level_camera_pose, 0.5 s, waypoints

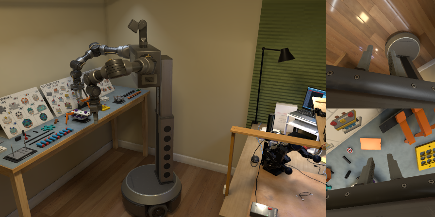R -754 760 2247, 0 100 0, 69 0 72, 29. L -433 701 1577, 0 100 0, -9 0 100, 34. Base. Camera 900, 0 36 93, 100 0 0
R312690812500600500569500572029 L392675644500600500491500600034 B500500500

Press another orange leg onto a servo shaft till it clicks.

R310696834500600500543500590029
